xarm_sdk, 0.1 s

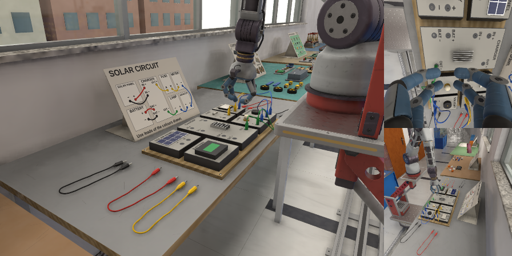R 527 -160 157, 11 -3 -99, 99 1 11, 22, tips 18 -20 131, 18 18 128, -18 18 147, -18 -18 147. Base. Camera 128 772 451, 51 -78 -37, -84 -54 -1
arm.set_servo_cartesian([527.2, -159.7, 156.8, 173.8, 2.0, 90.6])
arm.set_gripper_position(148)
arm.move_thumb(18.4, -19.7, 130.5)
arm.move_index(18.4, 18.3, 128.1)
arm.move_middle(-18.4, 18.3, 146.5)
arm.move_ring(-18.4, -18.2, 146.6)
base.move(0.0, 0.0, 0.0)

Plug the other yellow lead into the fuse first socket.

arm.set_servo_cartesian([537.9, -132.4, 166.8, 172.8, -3.7, 99.1])
arm.set_gripper_position(149)
arm.move_thumb(18.4, -20.5, 130.3)
arm.move_index(18.4, 17.4, 127.9)
arm.move_middle(-18.4, 18.0, 146.5)
arm.move_ring(-18.4, -18.5, 146.1)
